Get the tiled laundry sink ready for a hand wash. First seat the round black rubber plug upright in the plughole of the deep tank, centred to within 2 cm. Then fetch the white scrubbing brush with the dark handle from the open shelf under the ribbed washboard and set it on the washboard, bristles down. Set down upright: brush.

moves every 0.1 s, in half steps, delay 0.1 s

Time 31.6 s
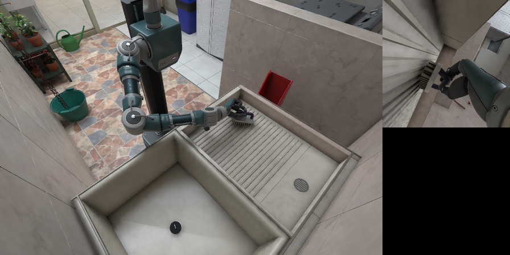C552 R562682412594532495504502600007t515532624i525555626m506554625r490543556l478542551e438652377

R499510504
R500512503
R500498503
hold
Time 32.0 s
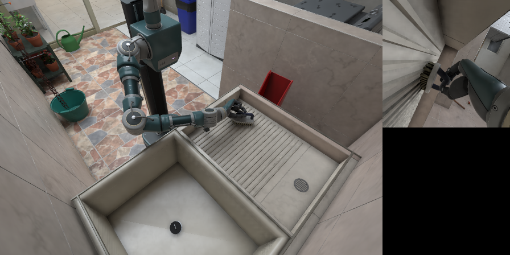C552 R562683413595532495504502600007t515532624i525554626m506554625r490543556l478542551e438653377

hold
R500500503
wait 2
Rt502512497i497492497m500496498
Rt501504499i499497499m500498499
Rt500499500i500501500m500501500
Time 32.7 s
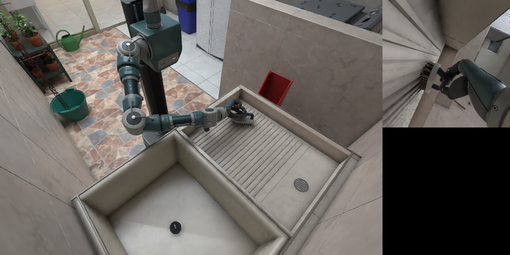C552 R562683412595532495504502600008t515531624i525555626m506554625r490543556l478542551e438653377

Rt500499500i500501500
Rt500498500i500502500m500502500
Rt500498500i500502500m500503500
Rt500495500i500507499m500508500r500499501l500499501
Rt500490500i499513499m500514500r500500503
Rt500486500i499515499m500517500r500498506l500499504
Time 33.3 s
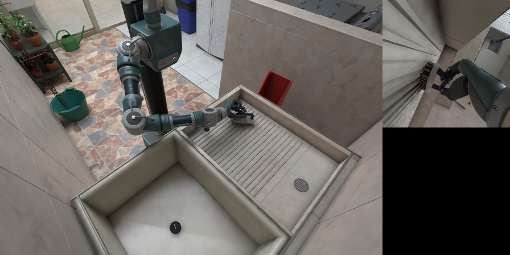C552 R562683413594533495504502600023t515525624i525563626m506563625r490542557l478541551e438653377

Rt500490500i499514500m500513500r500499503
Rt500496500r500497504l501499506
Rt500501500m500503500r500498504
Ri500501500l501499504
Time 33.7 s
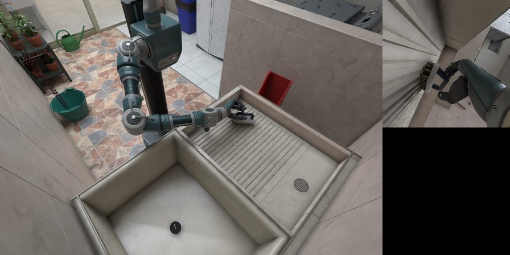C552 R562683413594533495504502600045t515516624i524576625m506576625r490540562l478540556e438653377

hold
Rr500501501
Rr500501501
R499496502
R497478500r500500501
